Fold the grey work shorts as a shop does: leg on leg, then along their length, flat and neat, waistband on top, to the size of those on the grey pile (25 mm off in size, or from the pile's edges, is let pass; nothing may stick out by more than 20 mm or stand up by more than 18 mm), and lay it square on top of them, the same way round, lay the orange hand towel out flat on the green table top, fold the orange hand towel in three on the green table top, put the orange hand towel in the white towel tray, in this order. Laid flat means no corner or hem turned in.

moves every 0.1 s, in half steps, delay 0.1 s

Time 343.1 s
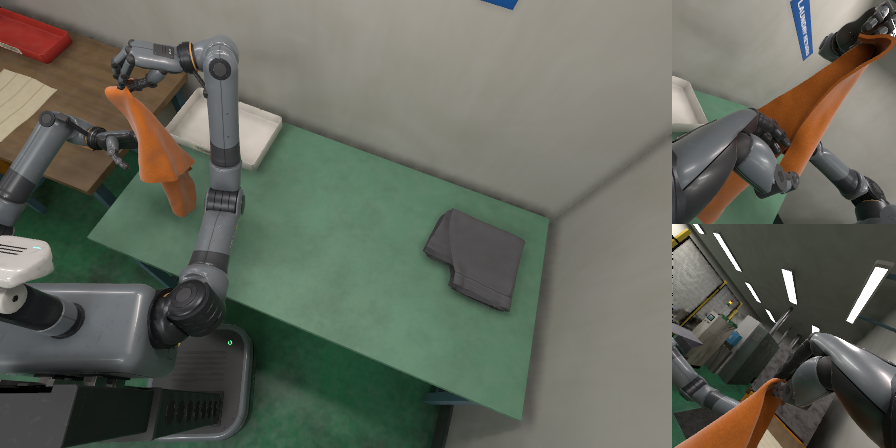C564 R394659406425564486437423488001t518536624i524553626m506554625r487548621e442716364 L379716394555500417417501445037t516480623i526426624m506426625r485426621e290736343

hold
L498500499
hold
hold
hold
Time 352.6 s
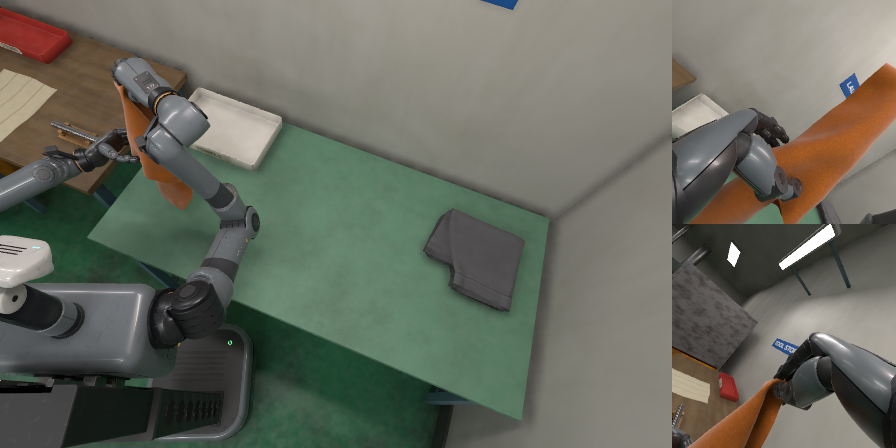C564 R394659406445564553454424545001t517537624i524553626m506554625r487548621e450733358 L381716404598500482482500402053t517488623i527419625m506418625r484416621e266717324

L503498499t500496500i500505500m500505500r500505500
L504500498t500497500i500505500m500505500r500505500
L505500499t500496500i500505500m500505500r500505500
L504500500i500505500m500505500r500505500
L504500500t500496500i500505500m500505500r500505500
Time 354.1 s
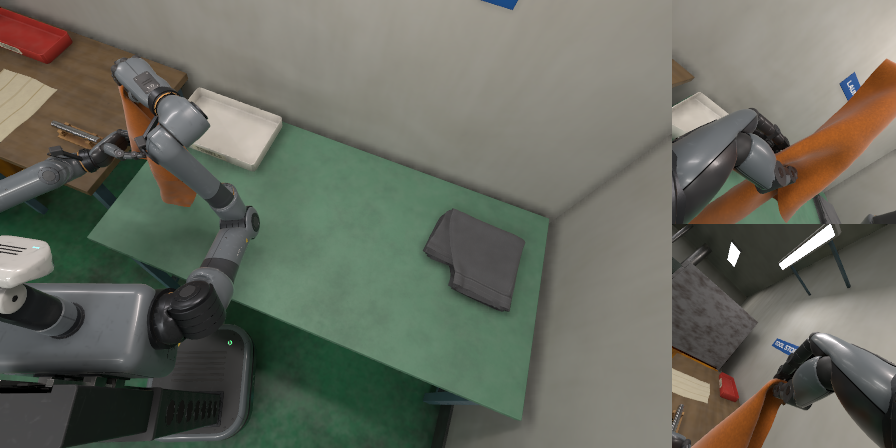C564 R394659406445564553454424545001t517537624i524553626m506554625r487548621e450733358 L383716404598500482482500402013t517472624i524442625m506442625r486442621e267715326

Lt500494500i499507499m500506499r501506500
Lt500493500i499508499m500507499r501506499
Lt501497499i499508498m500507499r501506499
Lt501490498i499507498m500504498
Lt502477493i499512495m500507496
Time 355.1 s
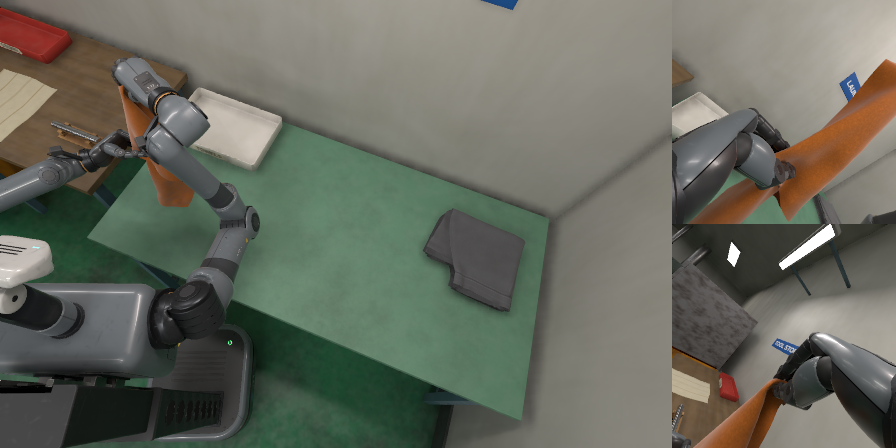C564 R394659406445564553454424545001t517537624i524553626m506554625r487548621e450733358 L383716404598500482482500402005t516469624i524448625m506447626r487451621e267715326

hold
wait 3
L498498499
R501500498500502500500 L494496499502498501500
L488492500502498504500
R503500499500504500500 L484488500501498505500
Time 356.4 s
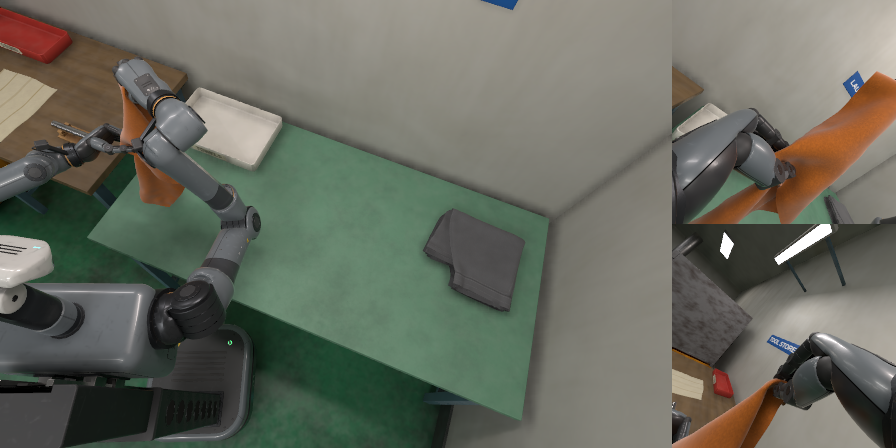C564 R396659406449564557457423548001t517537624i524553626m506554625r487548621e451734358 L375711404598510486486500401005t516469624i524448625m506447626r487451621e263705321

R508498498500512500500 L472476500505496515500
R508500498500512500500 L475474499509496517500
R507500500498512499500 L478472499509496517500
R507500500498514499500 L478472499508496518500
R508498498498514499500 L478474499508496518500
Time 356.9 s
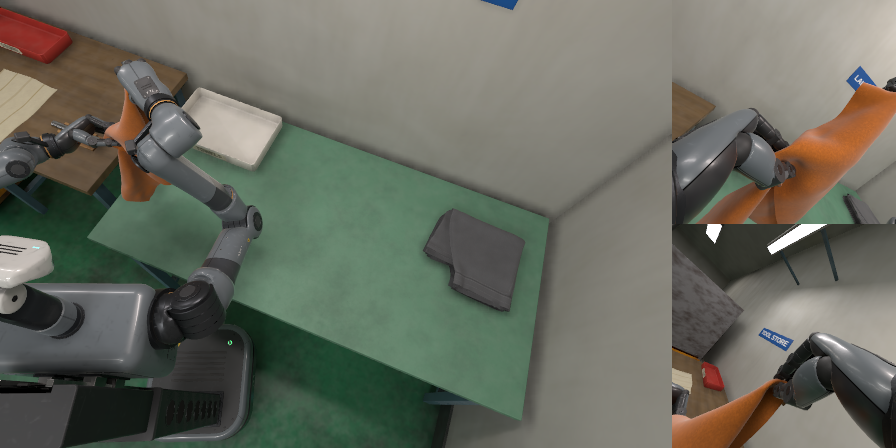C564 R398659406457565563463424554001t517537624i524553626m506554625r487548621e452733358 L367704405596528491489506401005t516469624i524447625m506446626r487451621e262693315

R506498497498512499500 L480476498509496517500
R505500499498512499500 L487478499510496515500
R504500500499512497500 L491478499508496514500t504468487e503472488
R504500500499510497500 L491482499506496513500e503474488
R504500500498508499500 L494486499506498510500
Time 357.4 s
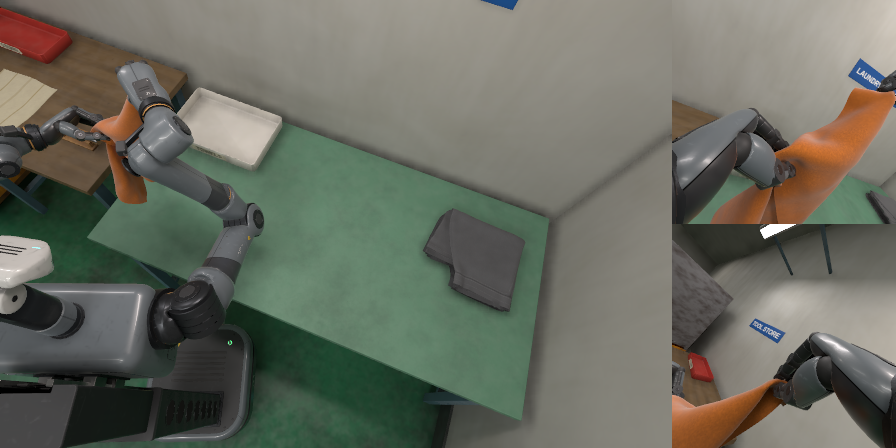C564 R400659406464566566468425558001t517536624i524553626m506554625r487548621e453731359 L364699405591541497492512401005t516468624i524447625m506446626r487451621e262686311

R504500500498506499500 L497490498506498510500
R503500499498504499500 L498490499505498507500
R503500499500504500500 L500492500503498506500
R503500499500504500500 L500494500
L500496500501500503500
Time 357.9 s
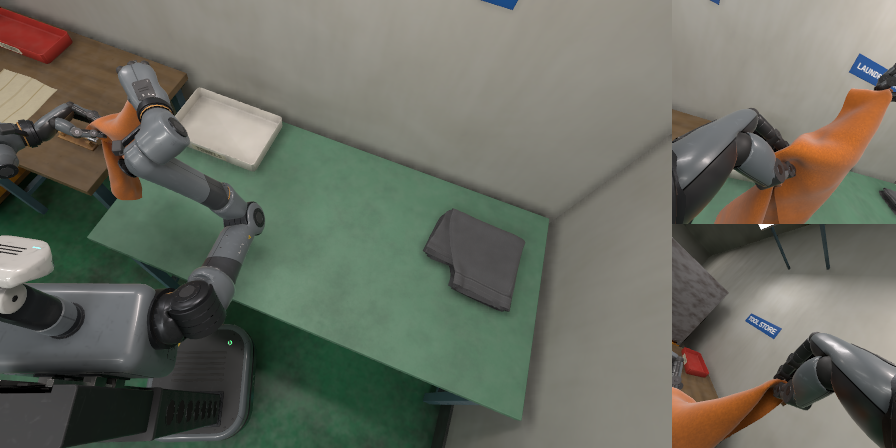C564 R401659406467567567470426560001t517536624i524553626m506554625r487548621e453730359 L364698405589546499492514401005t516468624i524447625m506446626r487451621e262684310

L500498500502500501500
hold
hold
hold
hold
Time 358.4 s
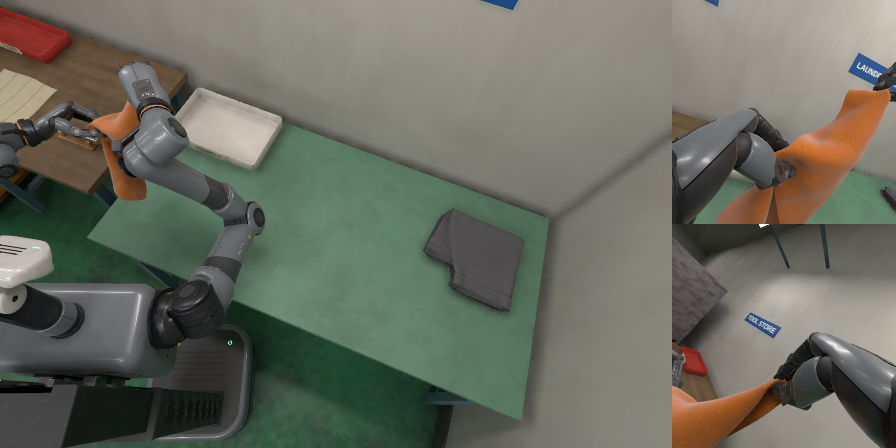C564 R401659406467567567470426560001t517536624i524553626m506554625r487548621e453730359 L364698405589546500492514401005t516468624i524447625m506446626r487451621e262684310

hold
hold
Li498519492
Lt503475491i499513494m500508495r500498500
Lt501489497i500501498m500499497r499493500
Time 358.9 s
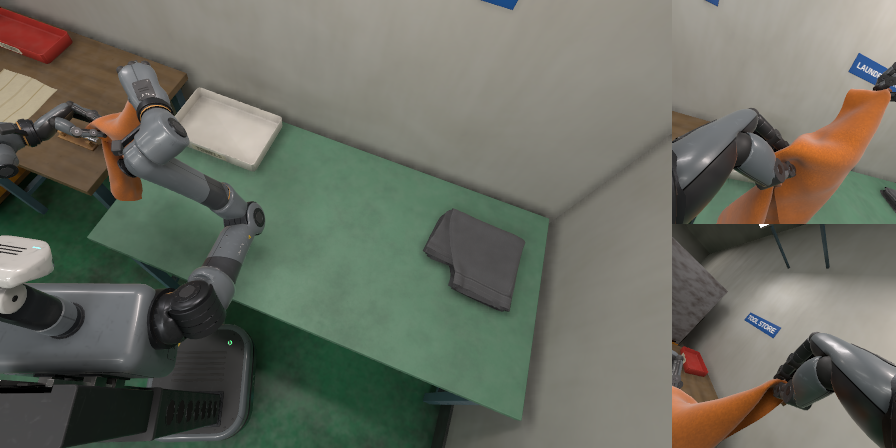C564 R401659406467567567470426560001t517536624i524553626m506554625r487548621e453730359 L364698405589546500492514401005t516468624i524447626m506446626r487451621e262684310

Lt501499499i501493499m500493498r499492499
Lt501500500i501490500m500494499r499492499
Li501495499m500496499r499492500
Li500497499r500495501
Li500500499
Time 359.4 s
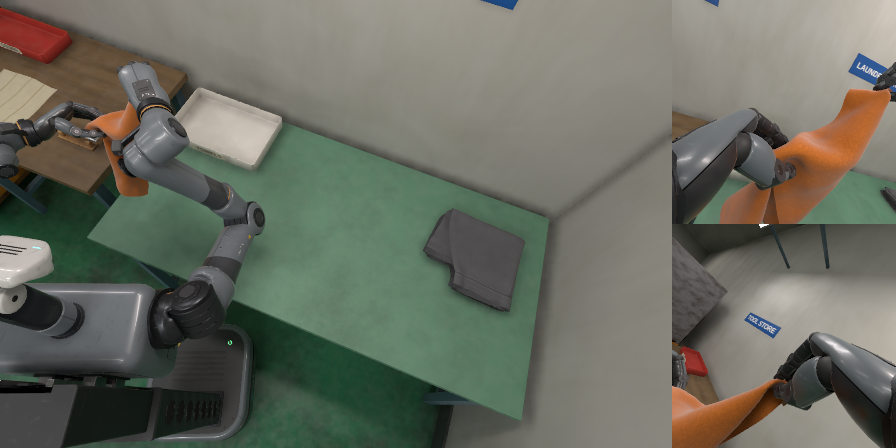C564 R401659406467567567470426560001t517536624i524553626m506554625r487548621e453730359 L364698405589546500492515401015t517469624i525437624m506437624r486438621e262684310

Li500501500m500501500
Li500502500
hold
Li500501500
hold
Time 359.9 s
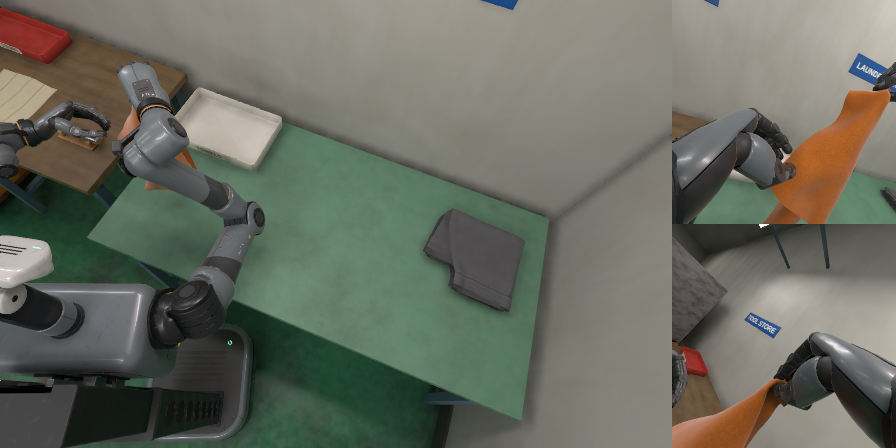C564 R401659406467567567470426560001t517536624i524553626m506554625r487548621e453730359 L364698405589546500492515401013t517468624i525438624m506438624r486438621e262684310

Lt500497500i500501500m500502500r500503500
Lt500495500i500504500m500504500r501506500
Lt500495500m500504500
Lt500495500i500504500m500505500r501506499
Lt500495500i500505500m500505500r501506499
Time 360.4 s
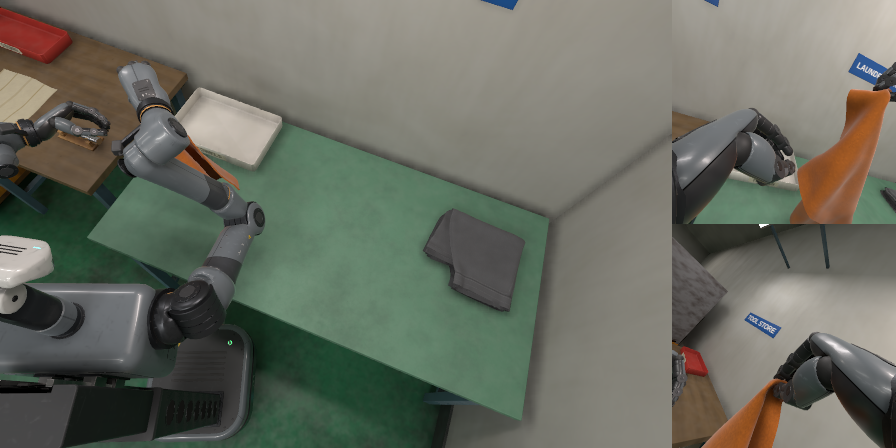C564 R401659406467567567470426560001t517536624i524553626m506554625r487548621e453730359 L364698405589546500492515401003t517463624i524442625m506443624r487444621e262684310

Lt500495500m500505500
Li500505500m500504500r500502500
Lt500494498i500503499m500501499
Lt501484494i499509496m500504498
Lt502480492i499511496m500505498
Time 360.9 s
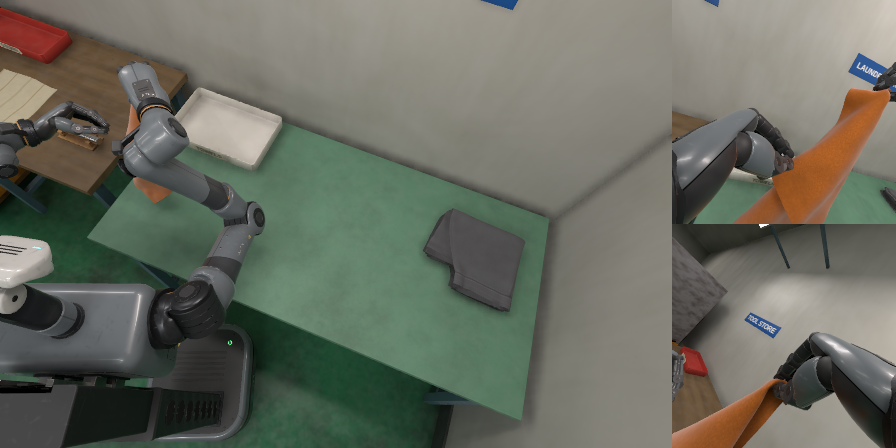C564 R401659406467567567470426560001t517536624i524553626m506554625r487548621e453730359 L364698405589546500492515401000t517457623i524447624m506448624r487448621e262684310

Lt502489496i499507498m500503499
Lt501498499i500503499m500501500
Lt501499499i500502499
hold
hold
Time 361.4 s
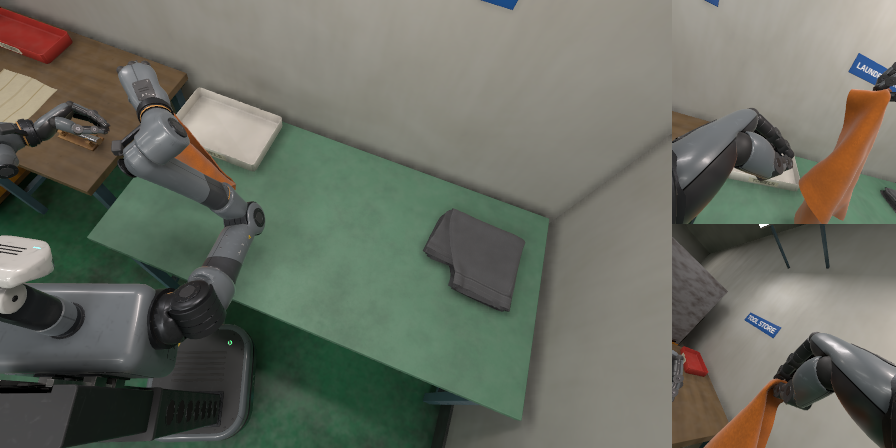C564 R401659406467567567470426560001t517536624i524553626m506554625r487548621e453730359 L364698405589546500492515401000t516458623i524447625m506448624r487448621e262684310

hold
hold
hold
hold
hold
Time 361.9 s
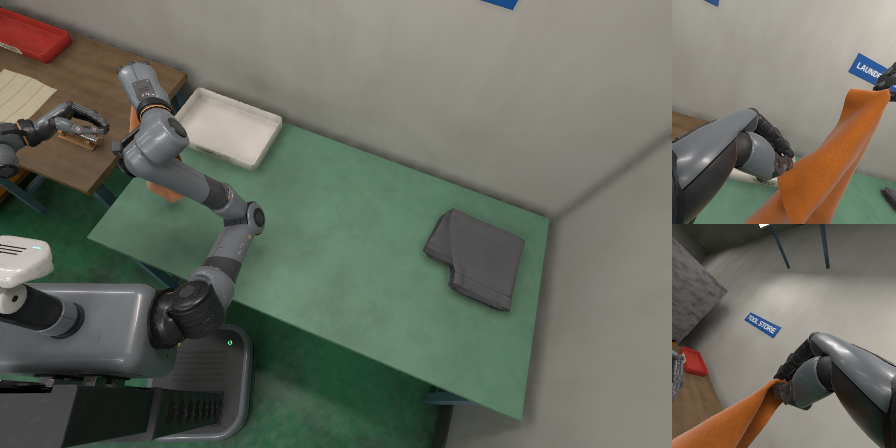C564 R401659406467567567470426560001t517536624i524553626m506554625r487548621e453730359 L364698405589546500492515401000t516458623i524447625m506448624r487448621e262684310

hold
hold
hold
hold
hold
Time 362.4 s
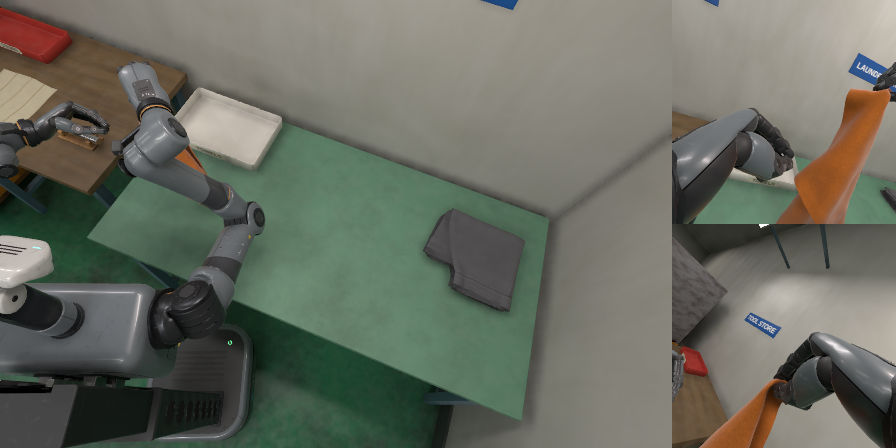C564 R401659406467567567470426560001t517536624i524553626m506554625r487548621e453730359 L364698405589546500492515401000t516458623i524447625m506448624r487448621e262684310

hold
hold
hold
hold
hold
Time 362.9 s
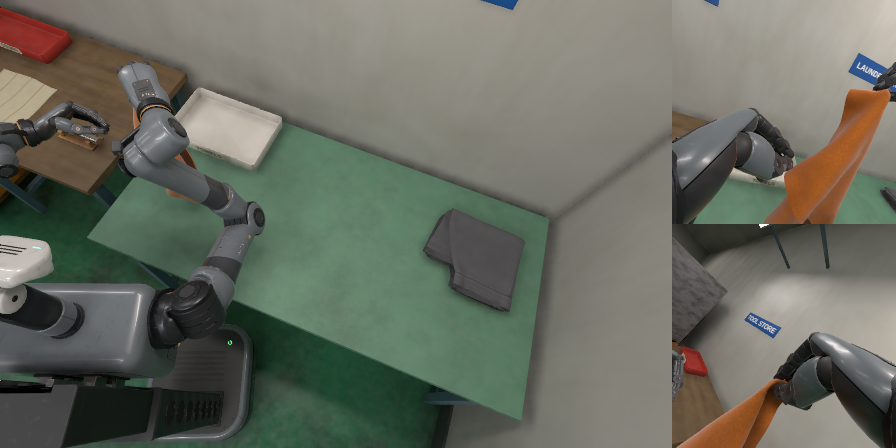C564 R401659406467567567470426560001t517536624i524553626m506554625r487548621e453730359 L364698405589546500492515401000t516458623i524447625m506448624r487448621e262684310

hold
hold
hold
hold
hold
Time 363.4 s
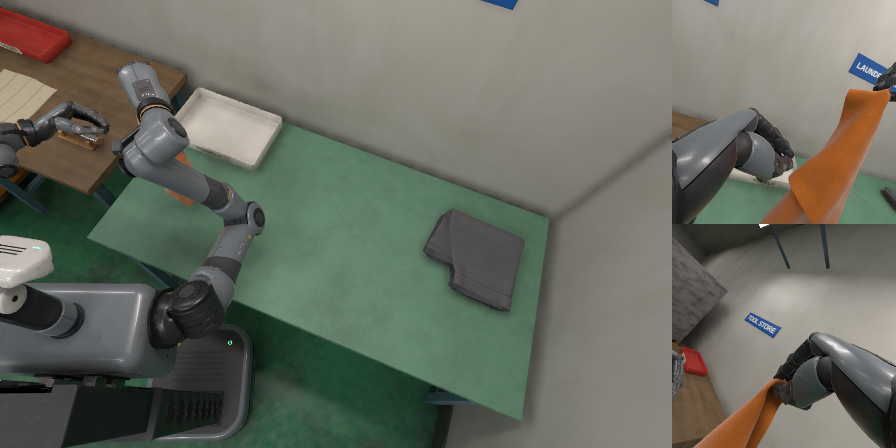C564 R401659406467567567470426560001t517536624i524553626m506554625r487548621e453730359 L364698405589546500492515401000t516458623i524447625m506448624r487448621e262684310

hold
hold
hold
hold
hold
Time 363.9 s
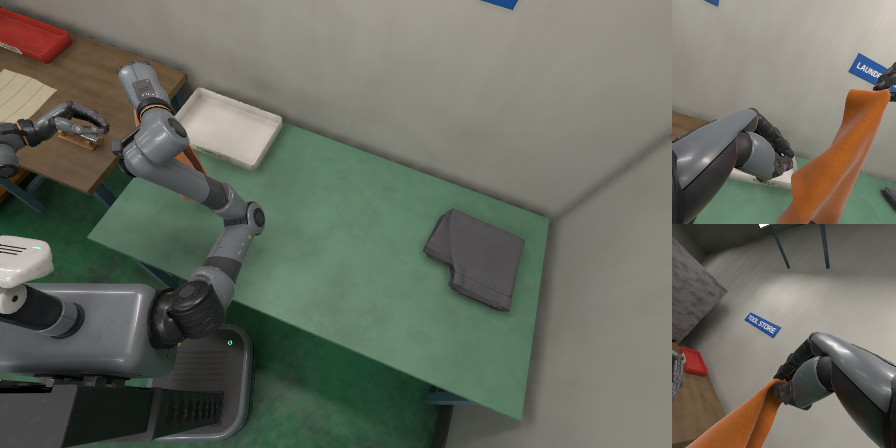C564 R401659406467567567470426560001t517536624i524553626m506554625r487548621e453730359 L364698405589546500492515401000t516458623i524447625m506448624r487448621e262684310

hold
hold
hold
hold
hold
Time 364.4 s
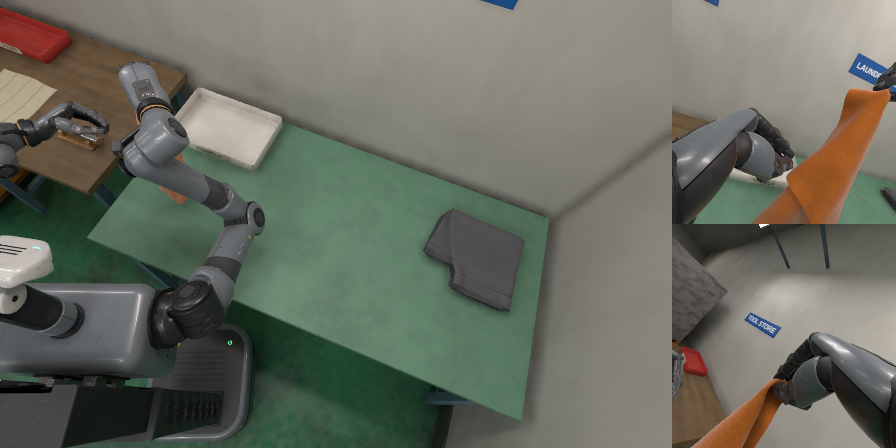C564 R401659406467567567470426560001t517536624i524553626m506554625r487548621e453730359 L364698405589546500492515401000t516458623i524447625m506448624r487448621e262684310

hold
hold
hold
hold
hold
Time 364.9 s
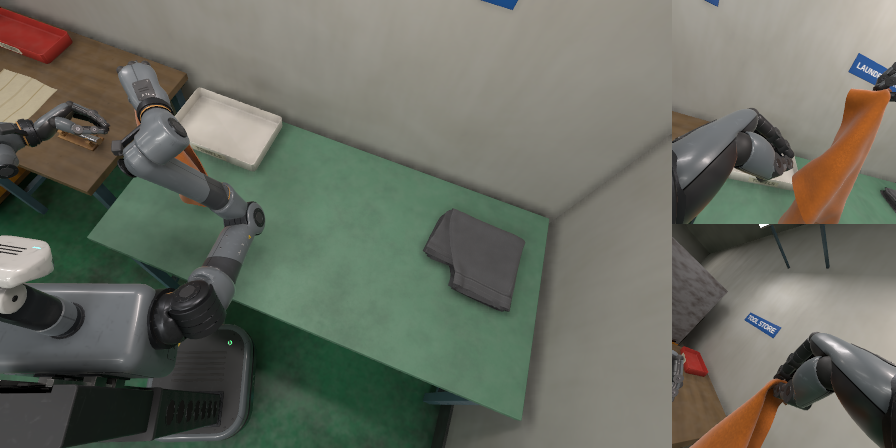C564 R401659406467567567470426560001t517536624i524553626m506554625r487548621e453730359 L364698405589546500492515401000t516458623i524447625m506448624r487448621e262684310

hold
hold
hold
hold
hold
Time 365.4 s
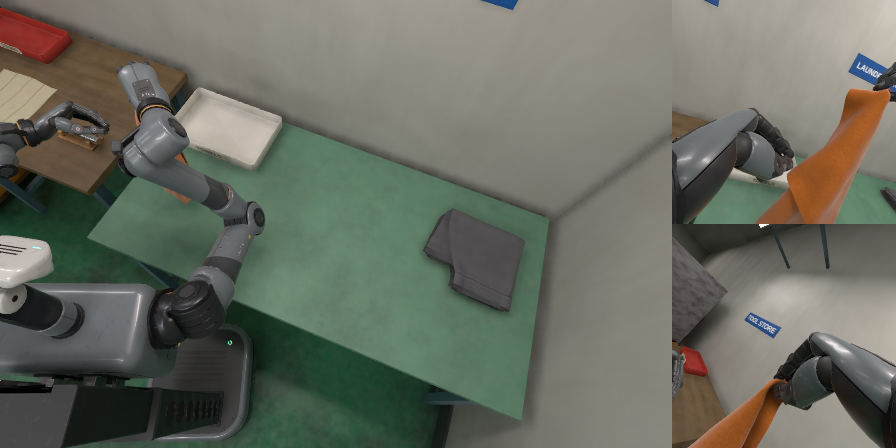C564 R401659406467567567470426560001t517536624i524553626m506554625r487548621e453730359 L364698405589546500492515401000t516458623i524447625m506448624r487448621e262684310

hold
hold
hold
R498498499501500498500 L498500499
R498498499503500495500 L496502500498500499500t500502500i500497500m500496500r500496501
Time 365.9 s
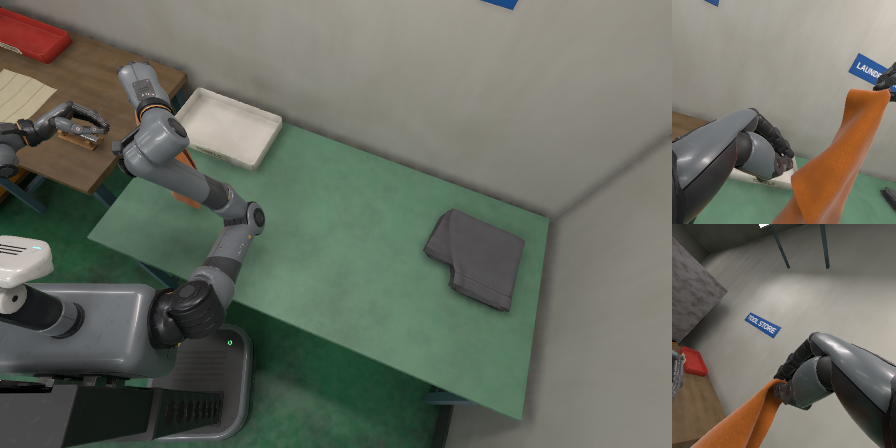C564 R401659406468567567470426560001t517536624i524553626m506554625r487548621e453730359 L364698405589546500492515401000t516458623i524447625m506448624r487448621e262684310

R498498499504500493500 L494504499498500496500t500515501i501485501m500490500r499485501
R501500498505500491500 L494504499t501519501i502475502m500480501r498476501
R501500498505500491500 L494502499499500497500t500523500i502484500m500479500r498481500
R500500500506500490500 L494502499498502496500t500515500i501490499m500485500r499489499
R498498499507500488500 L492504498499502495500r500496499
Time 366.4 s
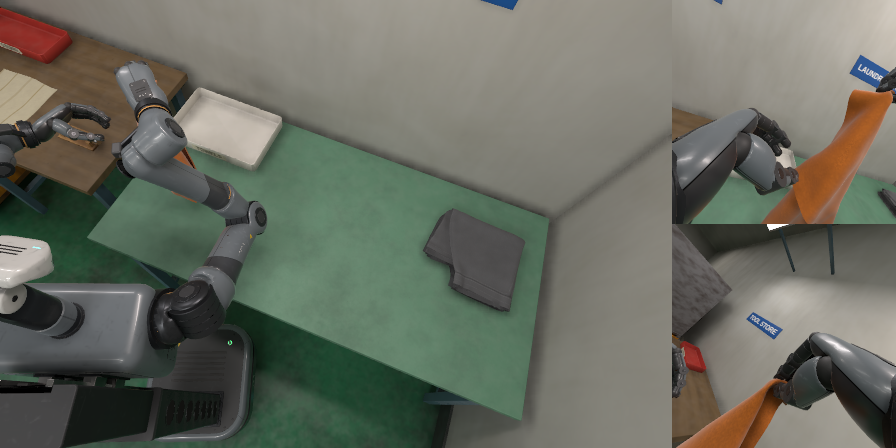C564 R401659406474566570463426556001t517536624i524553626m506554625r487548621e455729359 L362699404590543498492513401042t517483624i526424625m506424624r485424621e262685309

R498498499507500488500 L492506498499500495500
R497498498508500486500 L491508499498500496500m500499500r500499500
R499500497511500485500 L491508499499502495500
R499500497512500484500 L489508498497502494500
R498500499511500481500 L489510498497502494500
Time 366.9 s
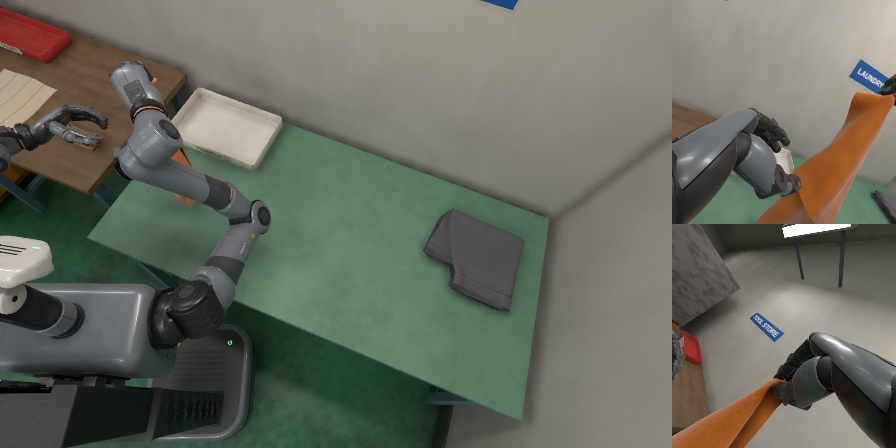C564 R400659405482563575454427550001t517536624i524553626m506554625r487548621e458727359 L359701404592538497492511401045t517484624i526422625m506423625r485423621e261686308

R498498499512500479500 L489510498497502494500
R497498498513500478500 L489512496496502491500
R497500498513498478500 L489512496496500491500
R499500497514498476500e513496498 L489512498496500491500
R499500497517498475500 L491514499496502491500
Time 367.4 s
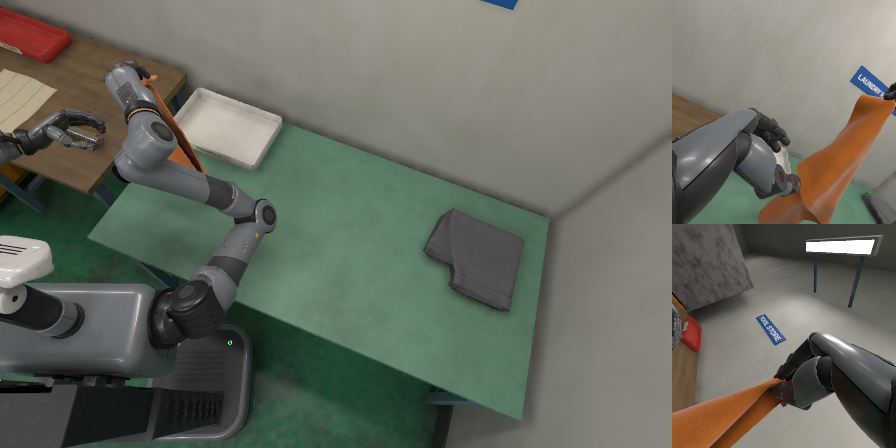C564 R400659405494556582438433541001t517537624i524553626m506554625r487548621e462725359 L356703404595531495492509401045t517484624i526422625m506422625r485423621e260689306

R498500499517498475500 L492516498496502491500
R498500499515498474500 L490516497495502488500
R499500497515498474500 L491516495495500488500
R498500496518498473500 L493516496496500491500e495530497
R499500497517498475500 L495514497496502491500
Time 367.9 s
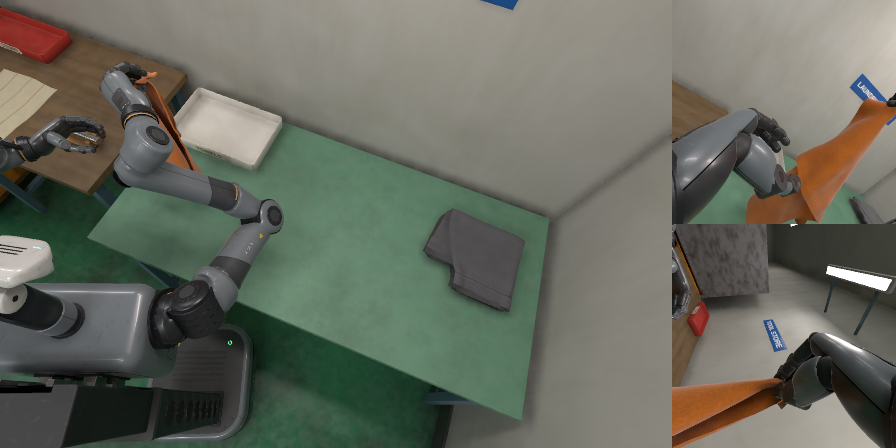C564 R400658405506541591421446530000t517537624i524553626m506554625r487548621e467723357 L354708403598520493492505400045t517484624i526422625m506422625r485423621e259695305

R498502499515498474500 L493516496497502489500
R497502501514498476500 L495516497497500489500
R498500499514498476500 L495516497496500491500e497532494
R501502498511498477500 L495514497496502491500e498538496
R501500498510498478500 L497516498498500492500e497532498
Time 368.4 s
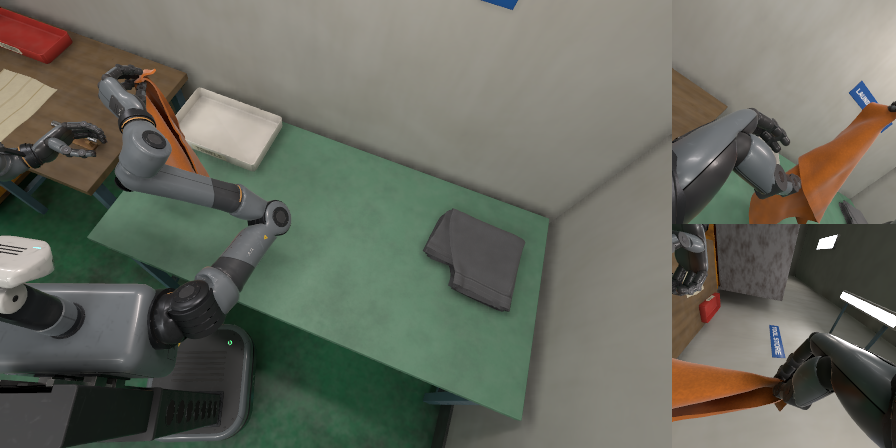C564 R400659405512529595411461523000t518537624i524553626m506554625r487548621e472720355 L353711402599512492491503400045t517484624i526422625m506422625r485423621e258704304

R498500499511498481500 L497514498498500492500e502530497
R500502500510498483500 L498514496497500494500e500528496
R500500500510498483500 L497512498497500494500e500528496
R499500497509498484500 L499510497499500495500e502530497
R501500498507498488500 L499510497499500495500
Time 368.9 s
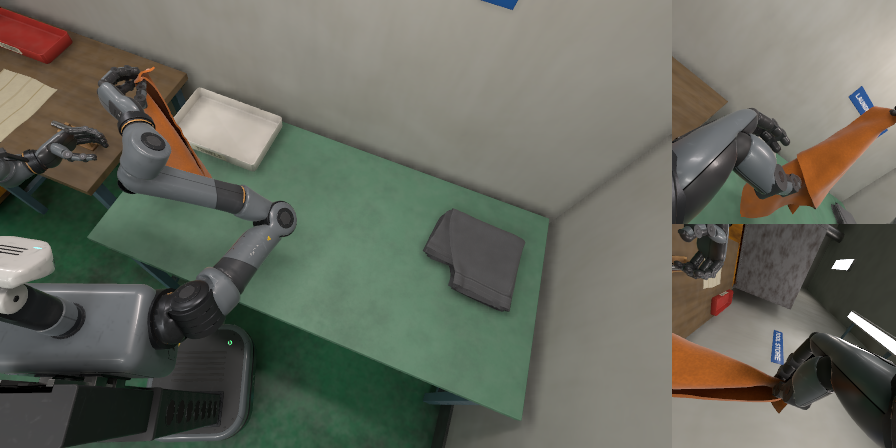C564 R400658405514518597405475518000t518537624i524553626m506554625r487548621e476719354 L352715401600505492492501400045t517484624i526422625m506422625r485423621e258712303

R501502498504500489500 L499512497499500495500
R500502500504500489500 L498510499498500496500
R500500500506500490500 L498508499498500496500e502522497
R500498500505498491500 L498506499e504526498
R501500498505498491500 L501506498499500497500e504524498
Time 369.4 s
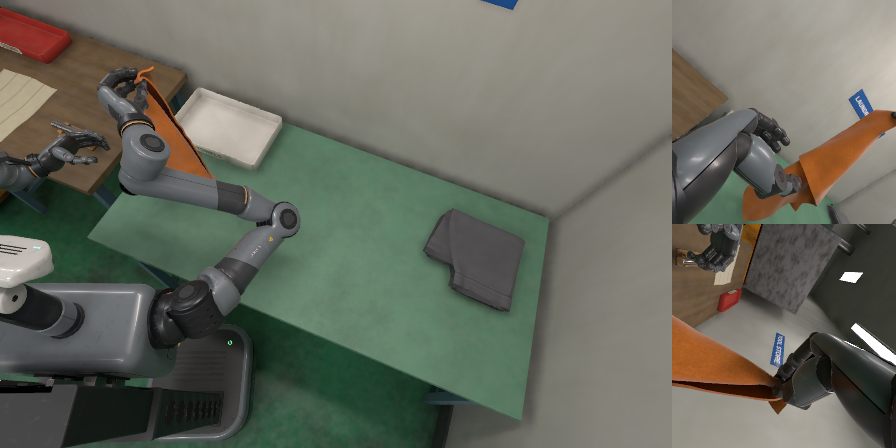C564 R400658405515512598403483517000t518537624i524553626m506554625r487548621e478717353 L351717401600502492492500400045t517484624i526422625m506422625r485423621e259717302

R501500498504500493500 L501504498499500497500
hold
hold
hold
hold
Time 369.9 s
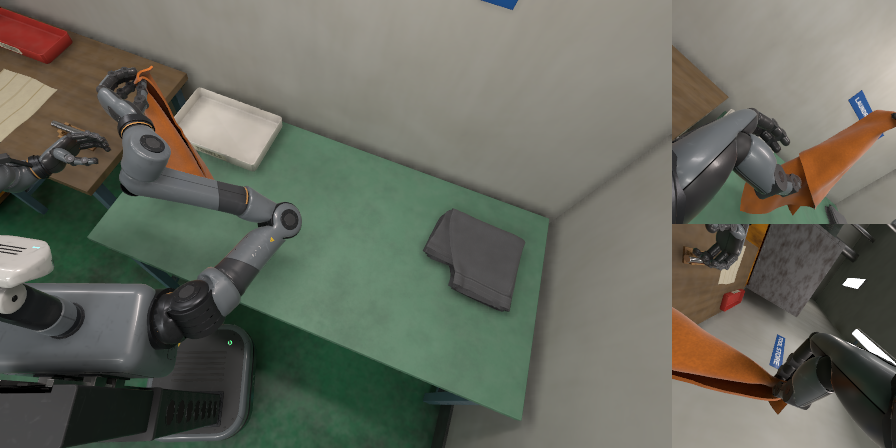C564 R400658405515510598402486517000t518537624i524553626m506554625r487548621e478717353 L352717401600500492492500400045t517484624i526422625m506422625r485423621e259719302

hold
hold
hold
hold
hold
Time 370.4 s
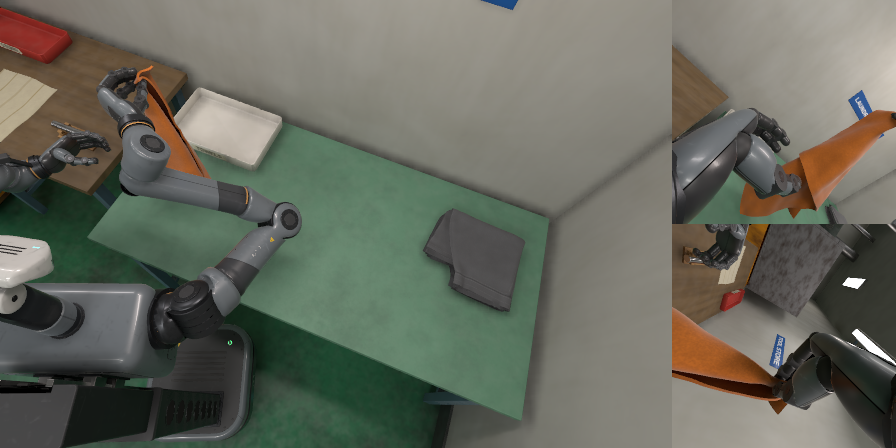C564 R400658405515510598402486517000t518537624i524553626m506554625r487548621e478717353 L352717401600500492492500400045t517484624i526422625m506422625r485423621e259719302

hold
hold
hold
hold
hold
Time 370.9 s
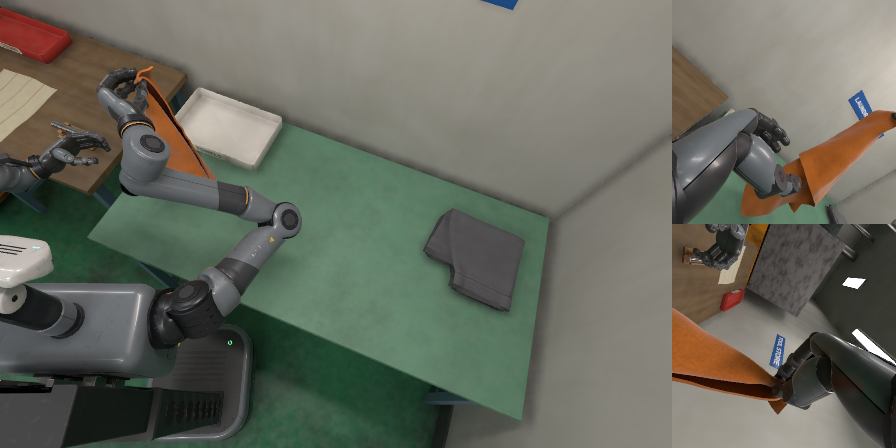C564 R400658405515510598402486517000t518537624i524553626m506554625r487548621e478717353 L352717401600500492492500400045t517484624i526422625m506422625r485423621e259719302

hold
hold
hold
hold
hold
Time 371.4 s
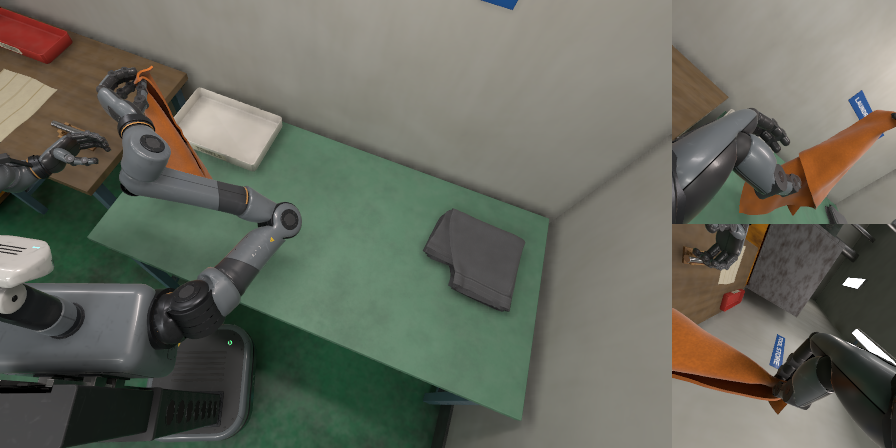C564 R400658405515510598402486517000t518537624i524553626m506554625r487548621e478717353 L352717401600500492492500400045t517484624i526422625m506422625r485423621e259719302

hold
B500500497
B500500488
B500500475
L503500499 B500500460
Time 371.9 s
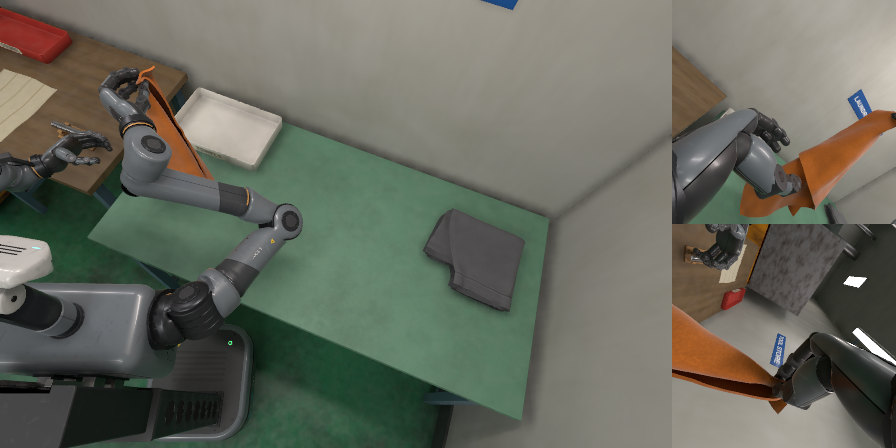C564 R404658405518510598403486520000t518537624i524553626m506554625r487548621e481717350 L355717402599500489489500401045t517484624i526422625m506422625r485423621e260719306

R506500501 L504500500 B500500449
L504500500500502500500 B500500439
L504500500 B500500433
R501498498 B500500427
B500500424
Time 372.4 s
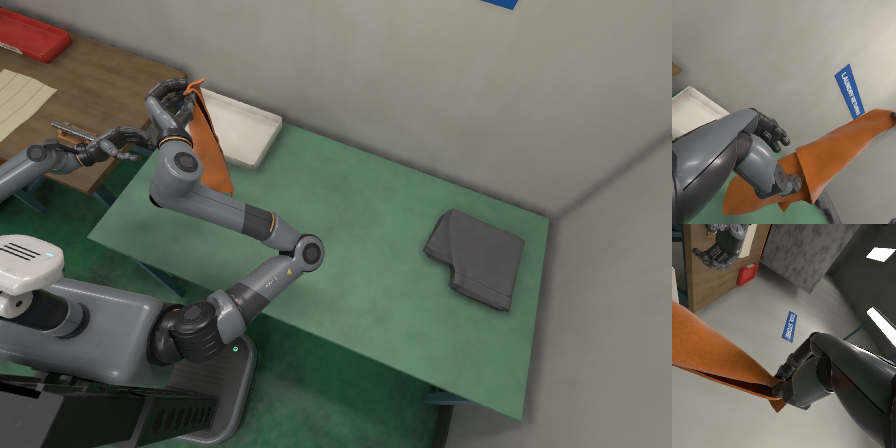C564 R435658397540510591410486541000t518537624i524553626m506554625r487548621e497717326 L387717405594500466466500406045t517484624i526422625m506422625r485423621e272720334

B500500423
L501498498 B500500425
R499500497 B500500428
B500500434
L498500499 B500500443
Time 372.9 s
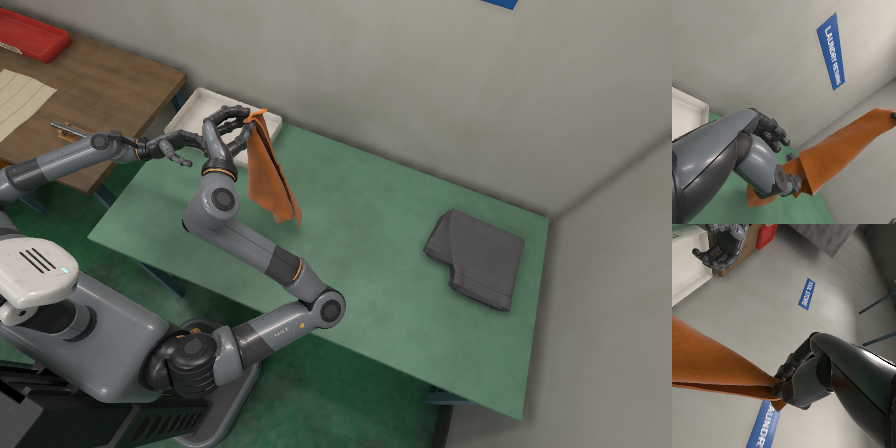C564 R470658376565510576426486565000t518537624i524553626m506553625r487548621e508717293 L427717399580500440440500420045t517484624i526422625m506422625r485423621e293720362

B500500455
B500500466
R496500502 L496500502 B500500479
B500500491
R496498502 L495500501500498500500
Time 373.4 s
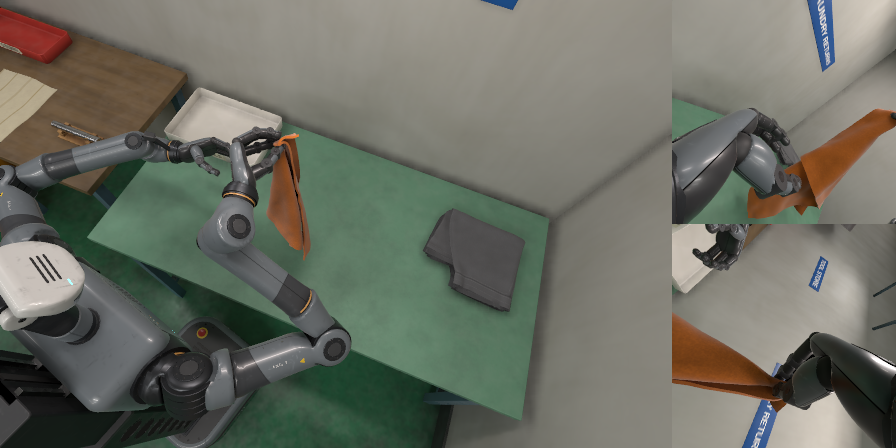C564 R479659368571510569432486572000t518537624i524553626m506553625r487548621e510717279 L438717394574500433433500426045t517484624i526422625m506422625r485423621e304720372

hold
hold
hold
hold
L500500500
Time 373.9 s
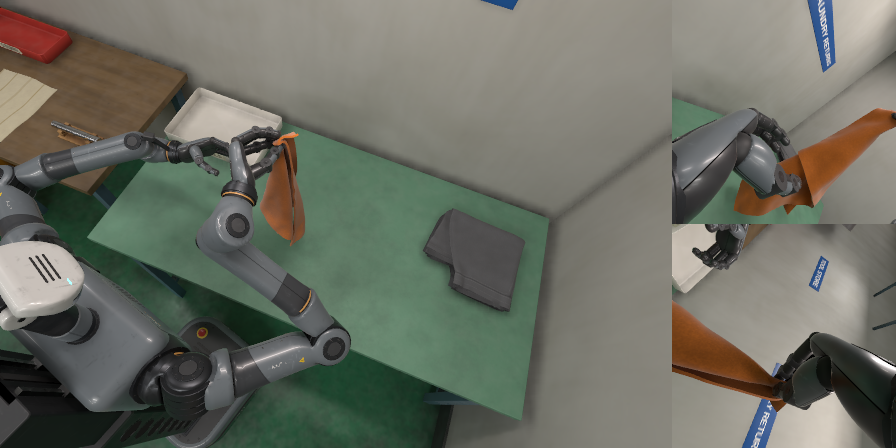C564 R479658369571510569432486572000t518537624i524553626m506553625r487548621e509717280 L437717395575500434434500425045t517484624i526422625m506422625r485423621e304719371

hold
R492498498 L494500503502500501500
R482498494501500503500 L490502506503500502500
R475498495 L486502508504500505500e492502493
R475496495501500503500 L485504510504500505500e495508493
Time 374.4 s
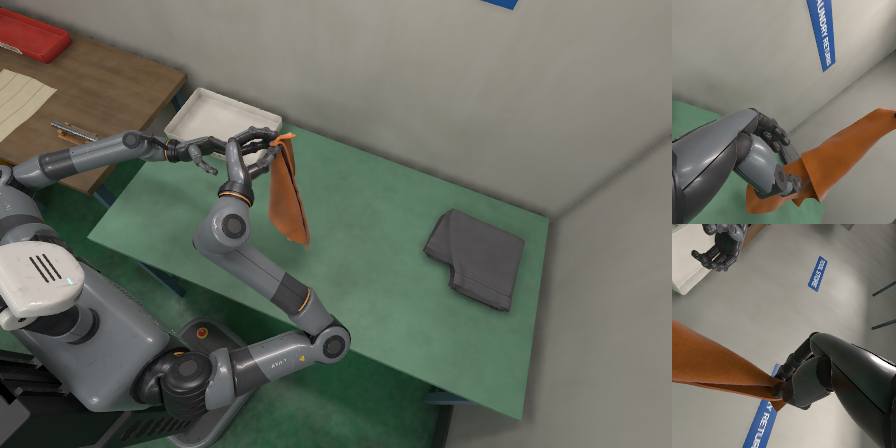C564 R476658368571511570432485572000t518537624i524553626m506553625r487548621e509716281 L435718396575503434434500425045t517484624i526422625m506422625r485423621e303719370

R475496495 L484504512504500505500e495506493
R475498495501500503500 L484504512506500506500e493506492
R473498496501500503500 L482504511507500504500
R471498495501500503500 L482502511507500504500
R468498495500500504500 L481504512506500506500
